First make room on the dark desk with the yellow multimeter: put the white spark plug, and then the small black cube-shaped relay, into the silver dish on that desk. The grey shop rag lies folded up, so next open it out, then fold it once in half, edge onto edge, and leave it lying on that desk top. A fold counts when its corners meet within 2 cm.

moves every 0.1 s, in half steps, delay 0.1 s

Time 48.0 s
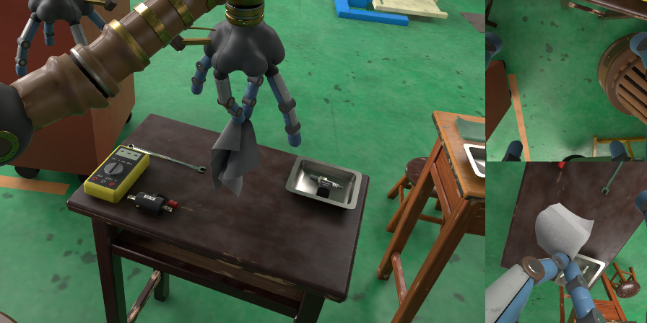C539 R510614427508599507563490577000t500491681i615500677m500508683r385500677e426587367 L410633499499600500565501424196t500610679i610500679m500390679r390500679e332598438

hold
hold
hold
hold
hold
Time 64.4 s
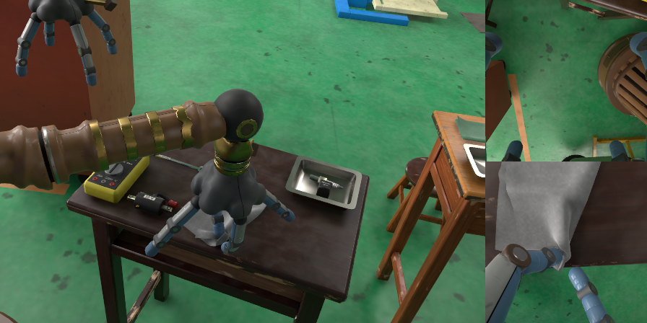C539 R505669400500600500539500408023t500479680i643500660m500522681r358500661e410595357 L410633499499600500565501424196t500610679i610500679m500390679r390500679e332598438

Ri505500496m500497498
Rm500498500
Ri503500497r497500497
R499488498
R499470498
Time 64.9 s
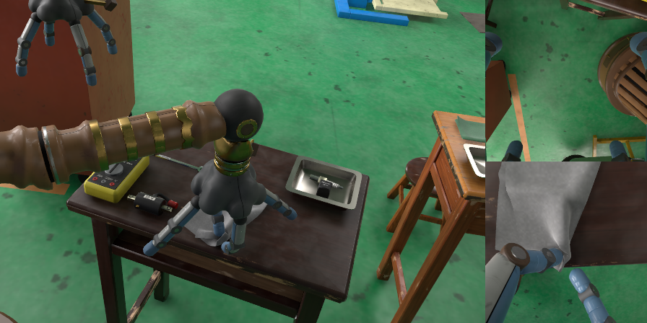C539 R505669400500600500539500408020t500480679i646500657m500520679r357500660e410595357 L410633499499600500565501424196t500610679i610500679m500390679r390500679e332598438

R498454504t500504500m500496500r497500498
R497444512500498500500t500503499i498500501m500496498r498500498
R498444531500492500500t500501500i500500501m500498500r498500498e508488531
R499452558500484500500t500502499m500497499
R498456581500478500500t500506497i497500503m500492496r504500503
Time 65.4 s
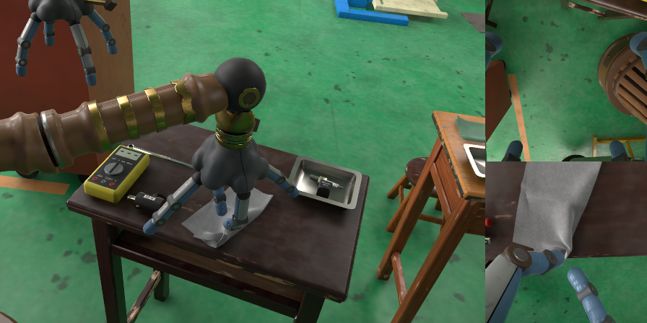C539 R505656405501600501543500410014t500483678i645500658m500517678r355500658e410594360 L410633499499600500565501424196t500610679i610500679m500390679r390500679e332597438

R497458590498474501500t500499500i501500500m500501500r499500499
R497458590500474500500t500503499i498500502m500495498r502500501
R498460581500478500500t500498502i502500498m500503503r497500498
R496466565500482500500t500501499i499500501m500498499r499500500
R497474550500486500500t500506497i494500505m500492496r505500505
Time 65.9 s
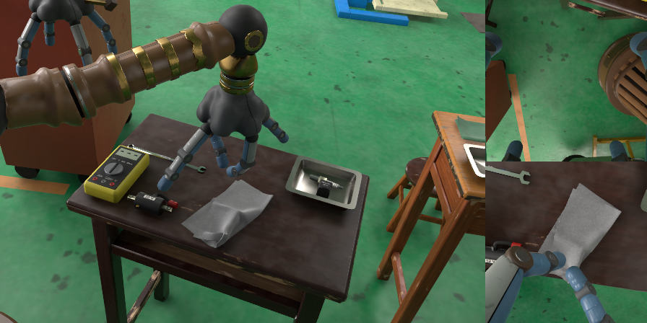C539 R505645430500600500563500422009t500485678i645500658m500514678r354500658e416587376 L410633499499600500565501424196t500610679i610500679m500390679r390500679e332597438

R497484530502492499500t500499501i501500499m500502501r500500499
R500492510502496499500m500504503r499500499
hold
R499498498
hold
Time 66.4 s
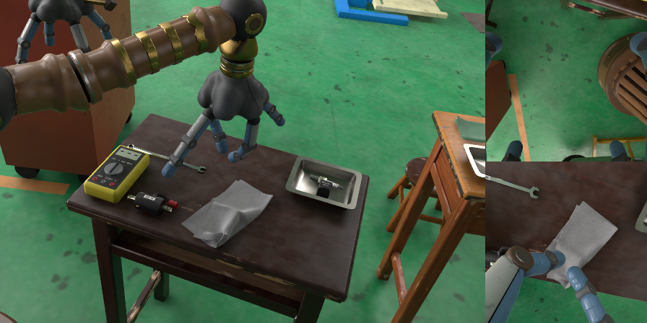C539 R505643434500600500566500425011t500485679i646500658m500515679r354500658e417585378 L410633499499600500565501424196t500610679i610500679m500390679r390500679e332597438

R495506494500498500500t500501500m500498499
R492520486500496500500t500505498i497500503m500492496r503500503
R486536475499492498500t500501499i500500501m500498499r501500500
R479552466498488497500t500505497i496500503m500493496r503500502
R476560461498486497500t500507496i493500506m500490494r505500505
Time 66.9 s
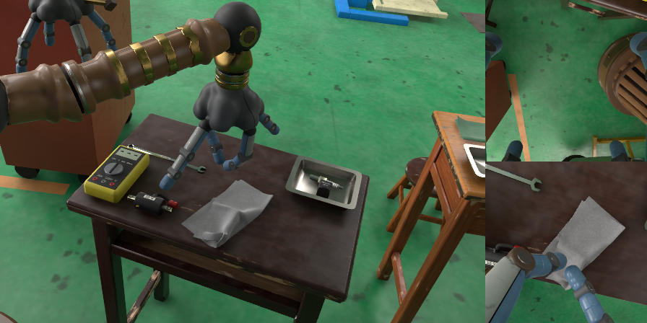C539 R503649430501600499570499428004t500487677i645500658m500511677r356500660e416587375 L410633499499600500565501424196t500610679i610500679m500390679r390500679e332597438

R476562461498486497500t500508496i490500508m500488493r507500505
R481554467499488498500t500506496i493500506m500490494r506500505
R485540474499490498500t500505497i495500504m500492495r508500506
R491522484499494498500i497500502m500493496r508500505
R495508494t500504498i497500502m500494497r507500504
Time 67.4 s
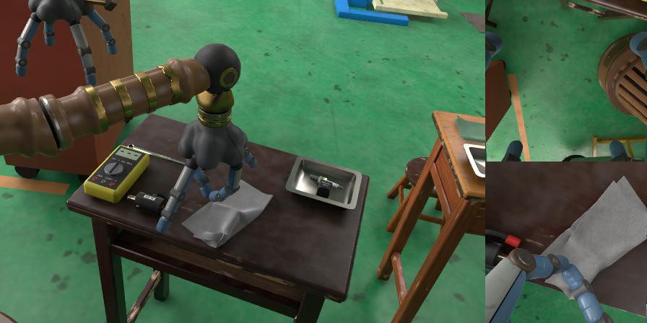C539 R498664421503600497577496437000t500491675i632500669m500506674r367500668e410593365 L410633499499600500565501424196t500610679i610500679m500390679r390500679e332597438

Rr504500503
Rt500495504i517500486m500508505r482500486
Rt500498502i517500486m500503502r483500488
R499502498t500494503i517500487m500509504r486500488
R501510494i510500491r492500493
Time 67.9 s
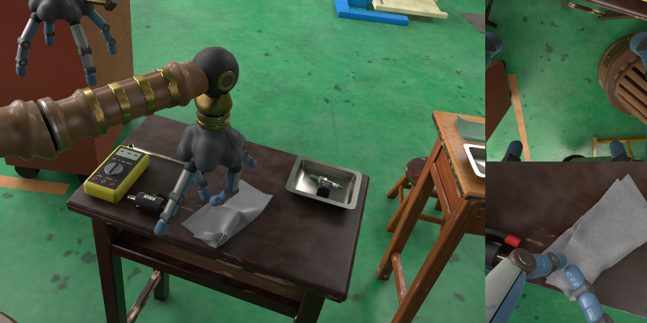C539 R498664421504600497578496437003t500488678i640500663m500511677r358500661e409593364 L410633499499600500565501424196t500610679i610500679m500390679r390500679e332597438

R501516494i507500493m500506502r496500497
R500518497i503500497
R499518498i501500499
R499514498
R499510498r498500498
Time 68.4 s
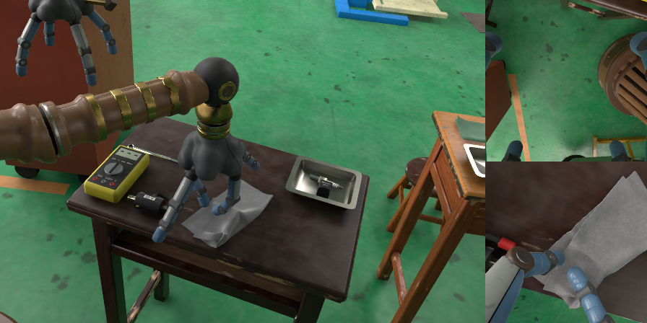C539 R498669421503600497578496437012t500484679i646500657m500516679r356500659e410593364 L410633499499600500565501424196t500610679i610500679m500390679r390500679e332597438

R500506500
R499504498
hold
R497498500
hold
hold
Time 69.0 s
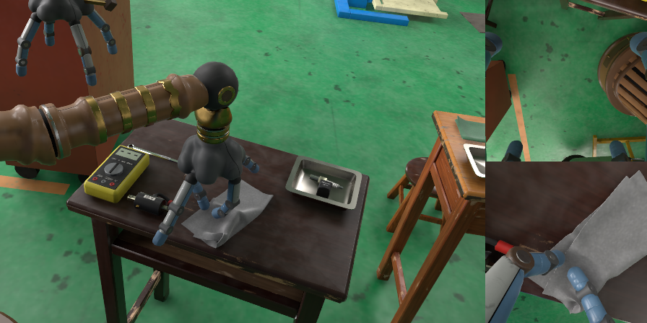C539 R498671421504600497578496437013t500484679i646500657m500516679r356500659e410593364 L410633499499600500565501424196t500610679i610500679m500390679r390500679e332597438

R499500498
R499500498501500502500
R499502498
hold
R499502498
R499502498
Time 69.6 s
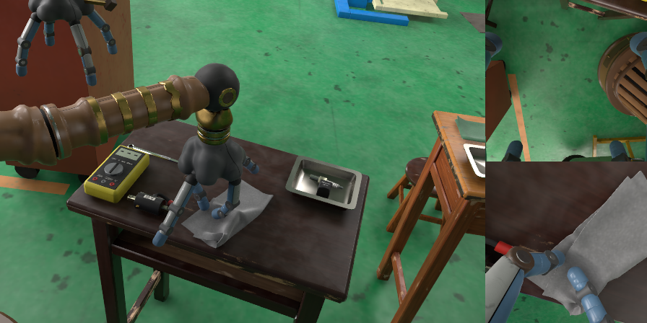C539 R498671421503600498578496437013t500484679i646500657m500516679r356500659e410593364 L410633499499600500565501424196t500610679i610500679m500390679r390500679e332597438

R500502497t500495500m500505500
R504502495503500500500t500494500
R507502492t500495500
R508502491501500502500t500490500m500508500
R508502491t500493500m500505500
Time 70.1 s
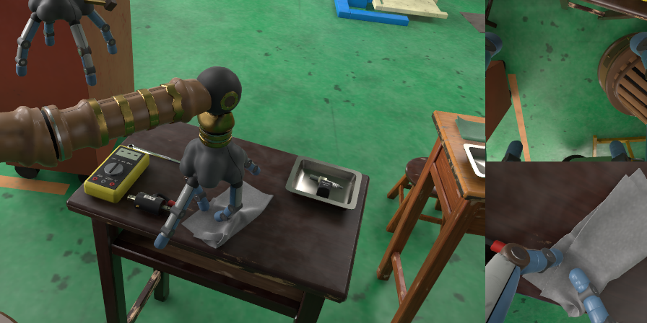C539 R499672420502600499578498437021t500479679i646500657m500521679r356500659e411593364 L410633499499600500565501424196t500610679i610500679m500390679r390500679e332597438

R508500491t500487500m500509500
R507500490t500493501m500505501
R506500491t500488500m500509500
R507500492
R507502492500500500500t500487500m500512500
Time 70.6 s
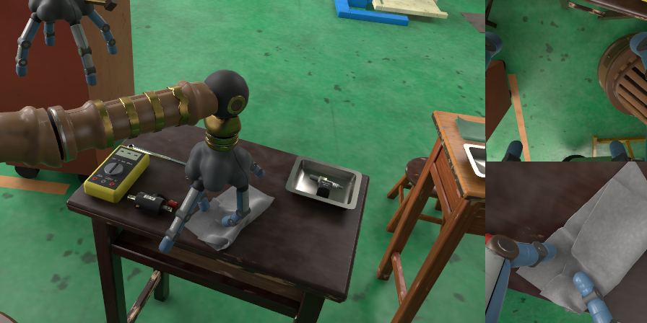C539 R501672418501600499578498437041t500468678i646500657m500528679r356500659e412593364 L410633499499600500565501424196t500610679i610500679m500390679r390500679e332597438

R505500494t500483500m500515500
Rt500483501m500515501
Rt500487501m500513501
Rm500503500r498500498
Rt500505500i497500503m500490498r500500499
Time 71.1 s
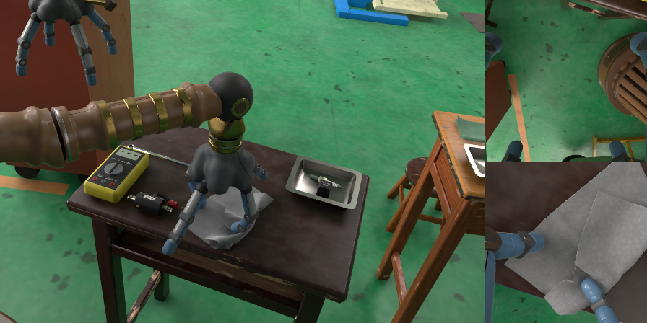C539 R503672417501600499578499437077t500449678i646500657m500546679r356500659e413592364 L410633499499600500565501424196t500610679i610500679m500390679r390500679e332597438

Rt500509499i495500504m500486497r501500501
R500502497500498500500t500506499i497500503m500493498r499500499
R504500495t500500501i501500500m500506501r495500496
R507500492500500500500t500490502i503500497m500520503
R507500492t500497502m500511503
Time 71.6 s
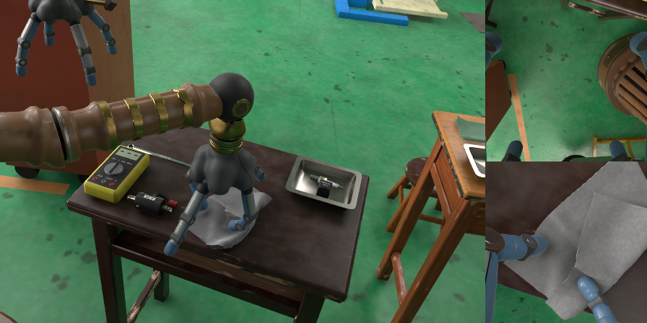C539 R503672417501600499578499438065t500454677i644500660m500538677r358500661e413592364 L410633499499600500565501424196t500610679i610500679m500390679r390500679e332597438

R507500492500500500500t500493501i502500498m500511501
R505500494t500496501i503500497
R505502494t500490500i503500497m500513500
R505502494t500495500i505500496m500508500
R507502492t500490500i503500497m500512500
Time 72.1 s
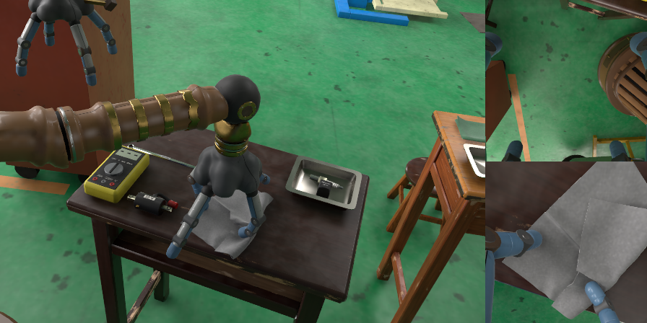C539 R506672415500600500578500438091t500444679i641500662m500555678r354500658e415592365 L410633499499600500565501424196t500610679i610500679m500390679r390500679e332597438

R507500492i503500497
R507500492t500488500i505500496m500515500
R505500494i503500497m500511500
R505500494t500487500i503500497m500515500
R505500494t500489500i504500496m500512500
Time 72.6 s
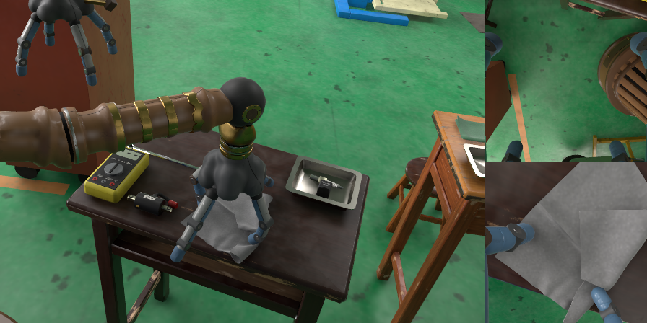C539 R508672413500600500578499438117t500432678i642500661m500569678r354500658e416591365 L410633499499600500565501424196t500610679i610500679m500390679r390500679e332597438

R505500494t500485500i503500497m500515500
R505500494t500488499i503500497m500511499
R505500494t500486499i503500497m500505500
R505498494t500484498i503500497m500504500
R504498495t500480498i507500494m500508501
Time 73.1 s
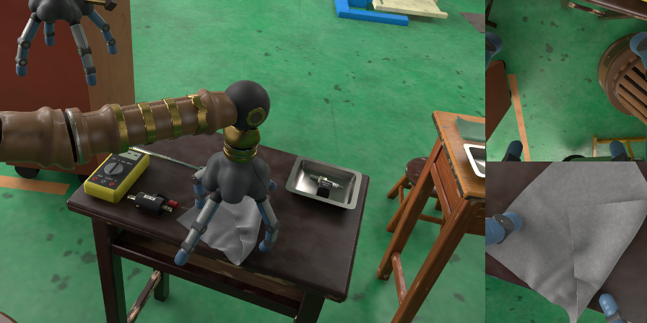C539 R510673412500600500578499438152t500413678i639500664m500585678r354500658e417591365 L410633499499600500565501424196t500610679i610500679m500390679r390500679e332597438

Rt500487500m500513501
Rt500493502m500515501
Rt500498502m500511500
Rt500500502
R497490500t500505501m500499500
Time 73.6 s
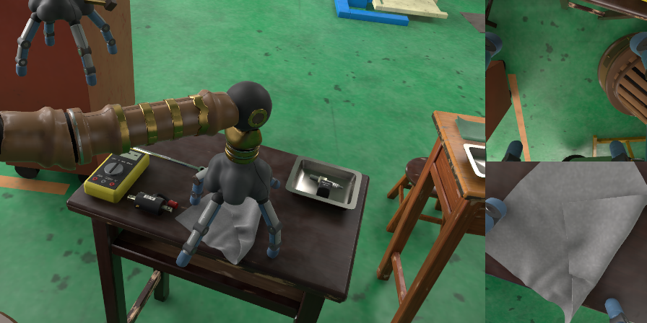C539 R510672411500600500578499438186t500396678i646500658m500601679r354500658e417591365 L410633499499600500565501424196t500610679i610500679m500390679r390500679e332597438

R497470500t500506501
R498450507t500510500m500496500
R500434523501498502500t500511500m500491500
R502426543501496502500m500489500
R507428562500494500500t500506500m500489500
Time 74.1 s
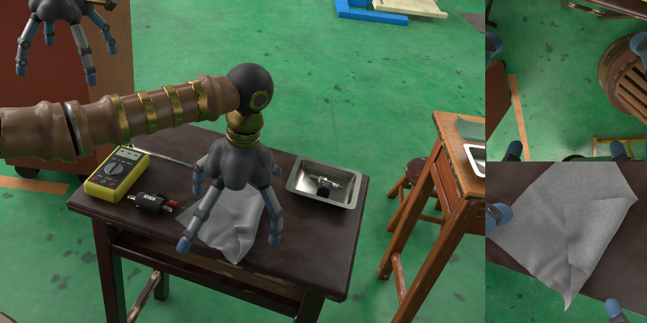C539 R510663414500600500578500438171t500406679i646500658m500597679r354500658e417591366 L410633499499600500565501424196t500610679i610500679m500390679r390500679e332597438

R507434572500494500500t500504500m500489500
R505438571500494503500t500504500m500489500
R504446559t500506500m500489500
R503458545500496500500t500507500m500489500
R502474526t500508500m500488500
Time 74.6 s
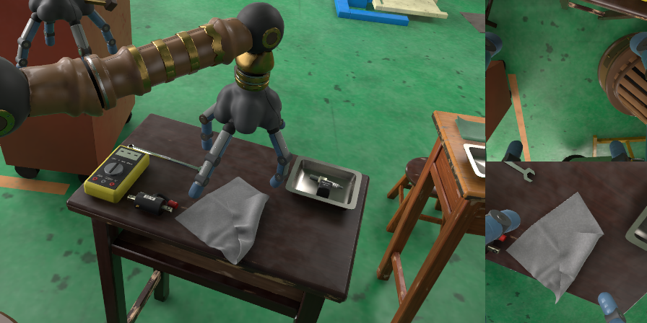C539 R512644433499600500582500442143t500416679i646500658m500579679r354500658e424582379 L410633499499600500565501424196t500610679i610500679m500390679r390500679e332597438

R500488510t500508500m500488500
Rt500508500m500488500
Rt500507500m500488500
R499498498t500507500m500488500
Rt500510500m500495500
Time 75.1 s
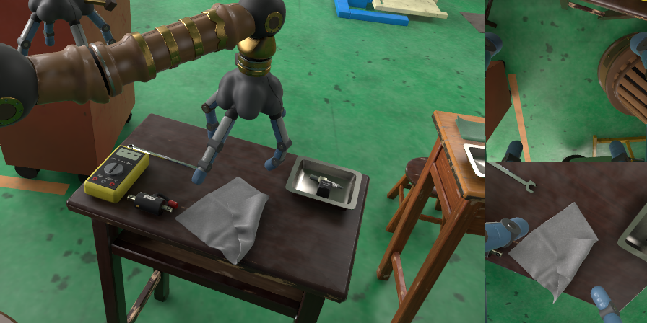C539 R512642435500600500582500443117t500427679i646500658m500563679r354500658e424582380 L410633499499600500565501424196t500610679i610500679m500390679r390500679e332597438

Rt500512500m500494500
R495508496500496500500t500512500m500491500
R491518492500490500500t500513500m500487500
R489524488500488500500t500513500m500487500
R486526488502486499500t500513500m500487500
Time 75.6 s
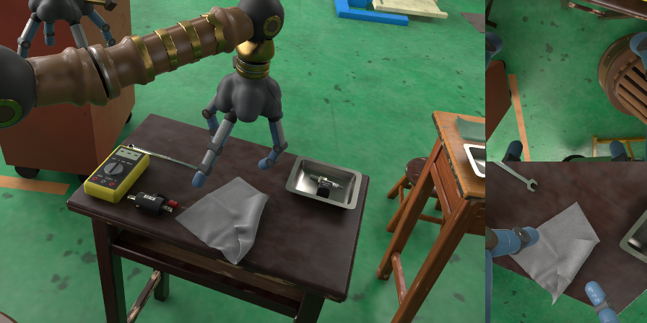C539 R511645434500600500585500447083t500445679i646500658m500548679r354500658e423583379 L410633499499600500565501424196t500610679i610500679m500390679r390500679e332597438

R486528488502486499500t500513500m500487500
R487528490500486500500t500513500m500487500
R489528488500486500500t500513499m500487499
R488528487500488500500t500513499m500486499
R487534490499488498500t500513500m500487500
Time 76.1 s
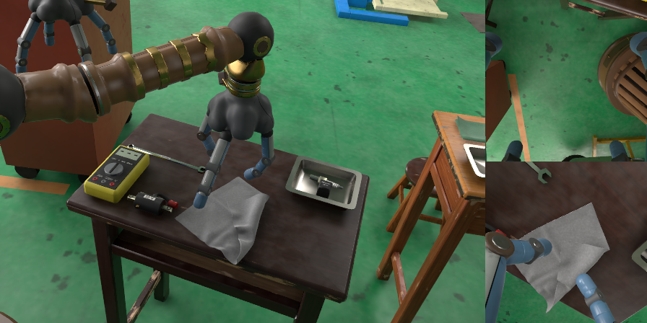C539 R509652432500600500591500458048t500464679i646500658m500532679r354500658e421585375 L410633499499600500565501424196t500610679i610500679m500390679r390500679e332597438

R488540491499488496500t500512500m500489500
R492538493499492496500t500512500m500494500
R495536496499496496500t500502499m500495498
R496534498500498497500t500505497i498500502m500490495r503500502
R496532498t500501500i500500499m500499500r500500499
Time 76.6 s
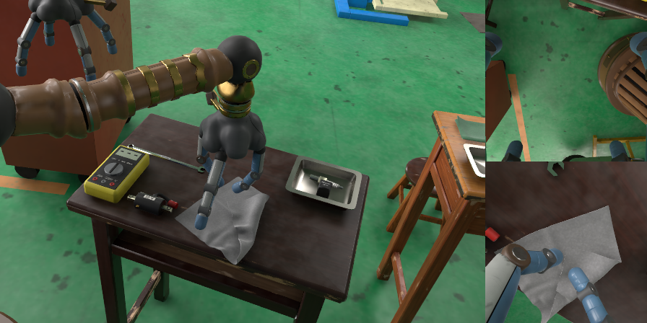C539 R506664430503600499594497466017t500480679i646500658m500517679r354500658e418588371 L410633499499600500565501424196t500610679i610500679m500390679r390500679e332597438

R499528498t500506499i499500501m500495498r501500501
R499526498t500508497i496500503m500492495r505500504
R499516498t500510495i494500505m500487492r508500506
Rt500498502i503500497m500505503r498500499
R497498500t500494504
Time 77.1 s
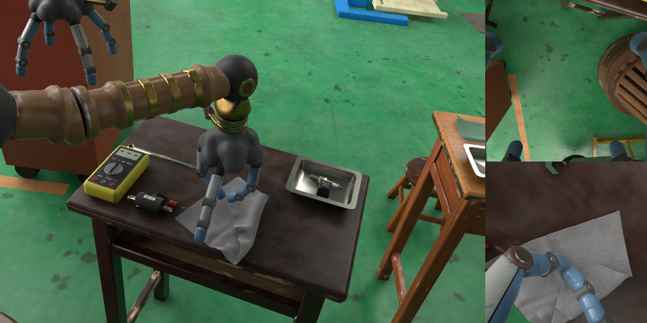C539 R506671430503600499594497466000t500489675i641500662m500507673r360500662e419588371 L410633499499600500565501424196t500610679i610500679m500390679r390500679e332597438

hold
Rt500496501i503500497m500506502
R499500498m500504500
R499502498t500498500m500503500r498500498
R499502498
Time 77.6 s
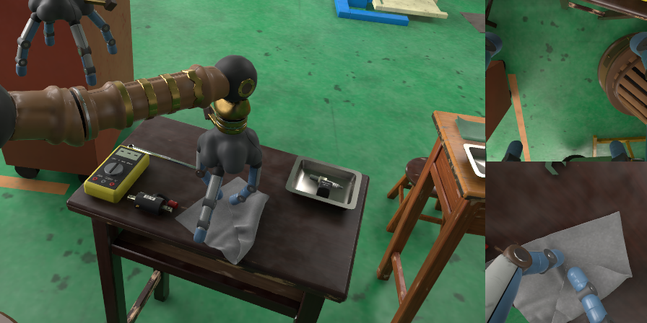C539 R506671430503600499594497466016t500482679i646500658m500518678r356500659e419588371 L410633499499600500565501424196t500610679i610500679m500390679r390500679e332597438

R499502498
R499502498
R499502498
R499502498
R499504498t500498500m500502500
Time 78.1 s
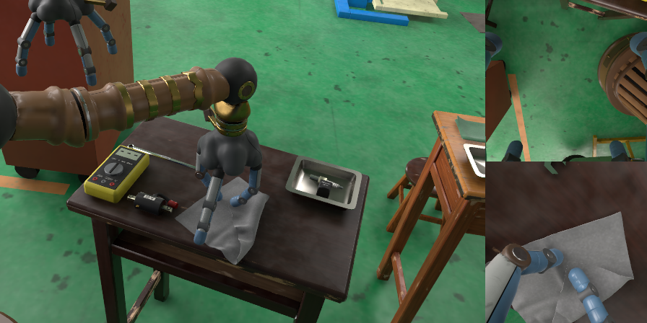C539 R506672430503600499594497466018t500481679i646500657m500519679r356500659e419588371 L410633499499600500565501424196t500610679i610500679m500390679r390500679e332597438

R503504498t500493500m500506500
R506502495501500502500t500495501m500502501
R511502494t500490501m500508501
R511502494
R510502493500500500500t500487501m500514501
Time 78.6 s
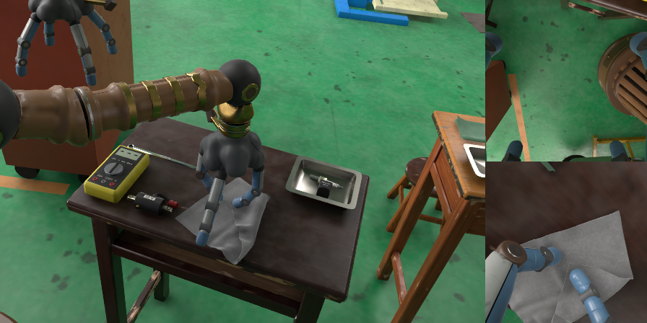C539 R508672430502600500594498466027t500476678i646500657m500522678r356500659e421587372 L410633499499600500565501424196t500610679i610500679m500390679r390500679e332597438

R510502493t500492501m500510501
R511502494500500500500t500488501m500514501
R511502494t500490501m500512501
R510502493500500500500t500485500m500516500
R508502494t500488501m500514500
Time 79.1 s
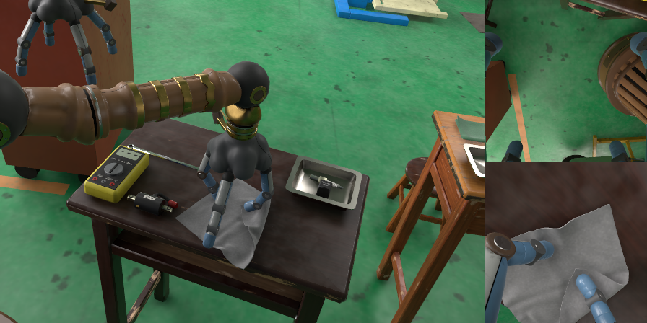C539 R511672429501600500594499467051t500464678i646500657m500535678r356500659e423586373 L410633499499600500565501424196t500610679i610500679m500390679r390500679e332597438

R509502496t500485501m501517500
R509502496t500485501m501517500
R509502496500500500500t500481500m501519500
R508502494t500482499m500517499
R508502494t500481499m500518499
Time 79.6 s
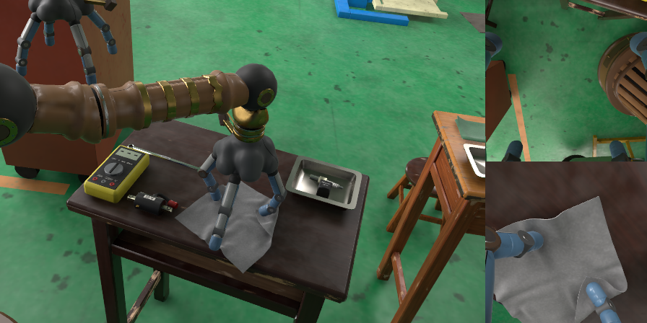C539 R514672427501600500594500466091t500445678i646500657m501556677r356500659e425584373 L410633499499600500565501424196t500610679i610500679m500390679r390500679e332597438

R510502493t500482499m499519499
R510500493t500481499m499521499
R508500494t500484499m499518499
R509502496t500485499m500518499
R509500496t500492500m500514499
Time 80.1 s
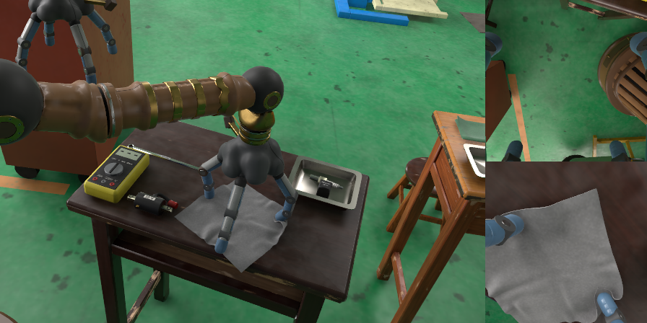C539 R517673426501600500594499466148t500416676i646500657m500583676r356500659e428583374 L410633499499600500565501424196t500610679i610500679m500390679r390500679e332597438

R509500496t500493501m500513500
R511500494m500508501
R511502494t500495502m500508501
R510502493m500498502
R510502493t500495501m500501502
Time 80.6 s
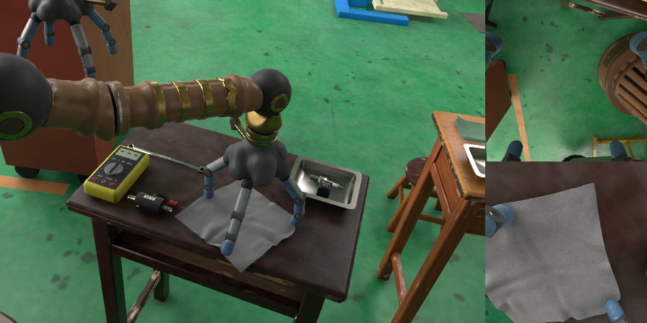C539 R520673425500600500594500467174t500405677i646500657m500598676r356500659e430582374 L410633499499600500565501424196t500610679i610500679m500390679r390500679e332597438

R508502494t500497501m500500502
R508504494t500493501m500507502
R509504496t500498501m500504501
R510504493t500495501m500510500
R510504493t500494500m500512499
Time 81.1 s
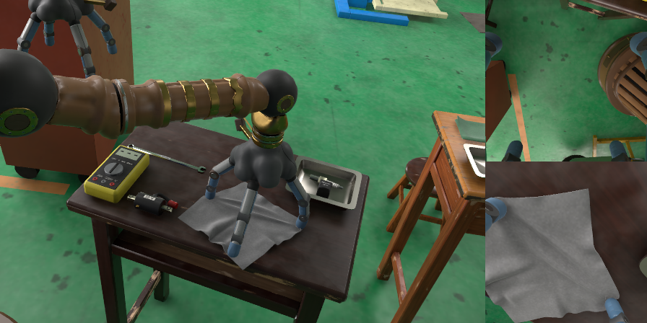C539 R523673424501600500594499467184t500396678i646500657m500599679r356500659e432581375 L410633499499600500565501424196t500610679i610500679m500390679r390500679e332597438

Rm500512498
R500502497t500498500m500504499
R496500498500500500500t500502501m500499501r498500498
R496500498t500510502i498500502m500490503r499500499
R497500500t500516503i494500505m500482505r503500502
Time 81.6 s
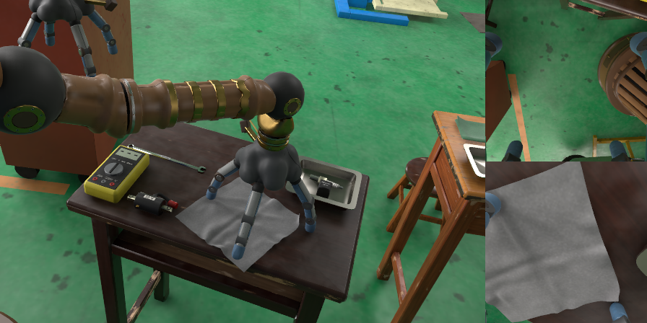C539 R524673423499600501594501466195t500389678i646500657m500610678r356500659e434580375 L410633499499600500565501424196t500610679i610500679m500390679r390500679e332597438

R497492500t500513502i492500506m500486504r509500507
R497476500t500507502i492500506m500492503r510500507
R496456501t500505501i492500506m500493502
R491430504499504498500t500508501i492500505m500487502r501500500
R480416507500512500500t500509501i492500505r498500499
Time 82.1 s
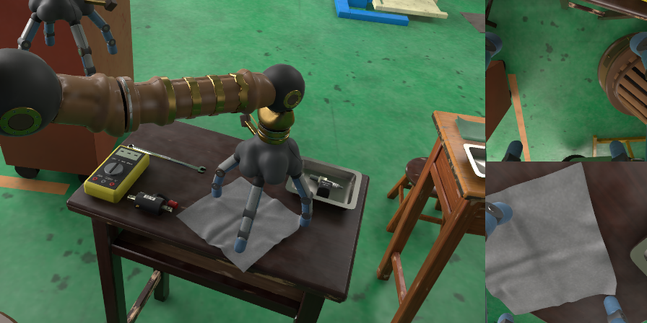C539 R524666424500600501594500466171t500405681i636500665m500595683r372500672e431581375 L410633499499600500565501424196t500610679i610500679m500390679r390500679e332597438

R469410515500520500500t500495498i512500491m500510496r481500485
R462412519498524501500t500497497m500510495
R460418517498524501500t500503497m500504495
R466428515498520501500t500512499m500495498
R474446512498516501500t500514500m500490499
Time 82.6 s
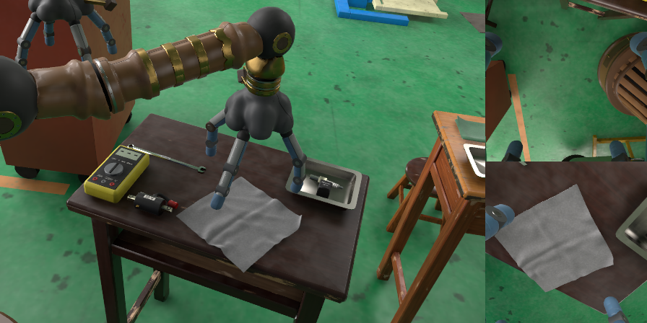C539 R516644428501600501587499450168t500407679i645500659m500595680r360500663e425584376 L410633499499600500565501424196t500610679i610500679m500390679r390500679e332597438

R483464508498510501500t500510500m500489500
R491482502500504503500t500504500m500488500
Rt500501500m500488500
Rt500502500m500495500
Rt500505500m500495500
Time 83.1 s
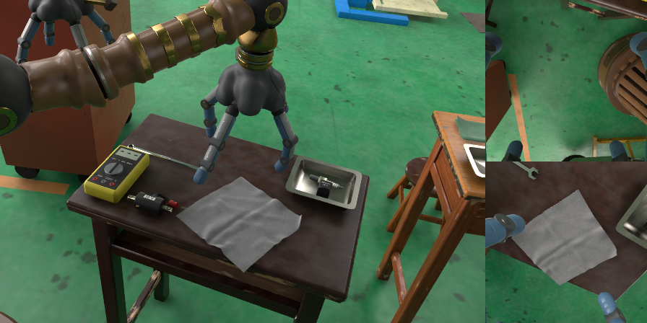C539 R512636429501600500583499444139t500421679i646500658m500580679r359500662e423584377 L410633499499600500565501424196t500610679i610500679m500390679r390500679e332597438

Rt500501500i499500501m500493500r496500497
R496500498t500504500i493500506m500485499r501500500
R493514490500504500500t500499500i500500499m500497500r496500496
R489532478500506500500t500506500i501500499m500496500
R485552464500508500500t500510500m500494501
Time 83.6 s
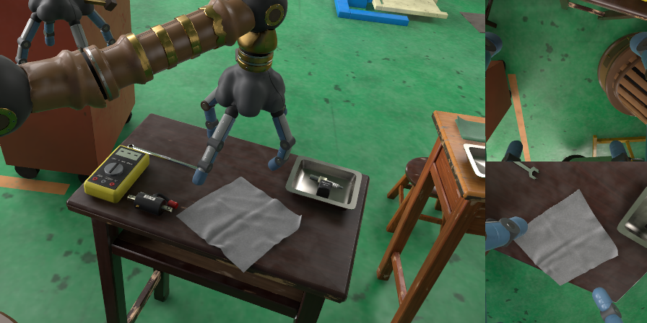C539 R512639428500600500581500442124t500425679i642500660m500568679r357500660e422585376 L410633499499600500565501424196t500610679i610500679m500390679r390500679e332597438

R483568453500510500500t500512500m500488500
R479574448500512500500t500512500m500488500
R477574450502512499500t500512500m500495500
R481564462502510499500t500505500m500496500
R489552476500506500500t500505500
